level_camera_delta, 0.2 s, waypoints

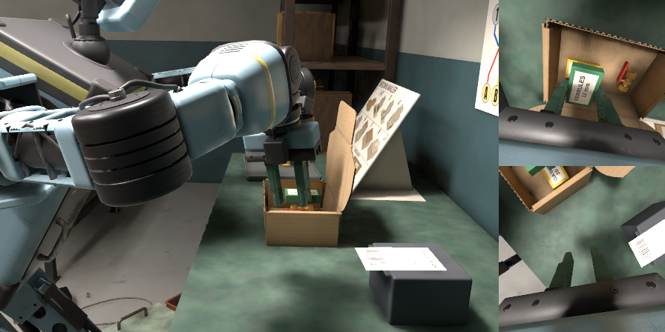R 71 255 752, 18 98 10, 93 -13 -35, 30. L 115 301 927, 16 99 0, 3 -1 100, 44. Base. Camera 1253, 0 26 97, 100 -1 0

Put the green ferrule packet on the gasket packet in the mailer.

R500500501 L501544501500499500490 B500500500
